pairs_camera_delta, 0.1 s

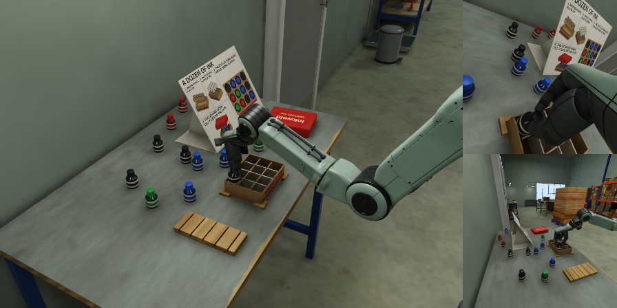R 8 37 1263, 0 82 57, -28 -55 79, 8, tips 19 37 148, 21 74 150, 8 54 75, -14 51 67. Base. Camera 842, -1 -83 -56

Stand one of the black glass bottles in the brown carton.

position x=+0 y=+12 z=+8 rotation rx=+0.0 ry=+0.0 rz=+0.1 grip=-8 thumb thumb_x=+2 thumb_y=+15 thumb_z=-4 index index_x=+2 index_y=-13 index_z=-4 middle middle_x=+0 middle_y=+0 middle_z=+0 ring ring_x=+0 ring_y=+0 ring_z=+0 | base forward=+0 left=+0 turn_left=+0.0
